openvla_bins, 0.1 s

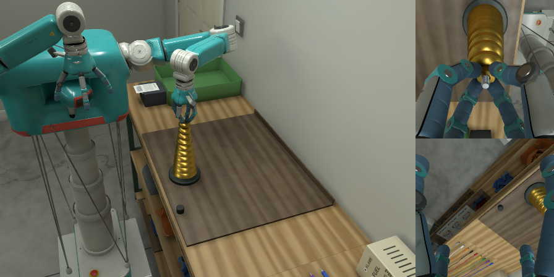R -351 -128 1072, -4 80 60, 94 -18 30, 126, tips 0 -73 123, 72 0 123, 0 72 123, -72 0 123. L -81 -70 1313, -3 80 60, -41 53 -74, 12, tips 0 15 124, 13 0 123, 0 -10 124, -12 0 123. Base. Camera 998, 3 -80 -60

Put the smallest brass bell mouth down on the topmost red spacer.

128 128 128 128 128 128 255 128 128 128 128 128 128 128 128 128 128 128 128 128 128 128 128 128 128 24 128 130 129 131 127 129 128 126 129 126 127 129 128 128 128
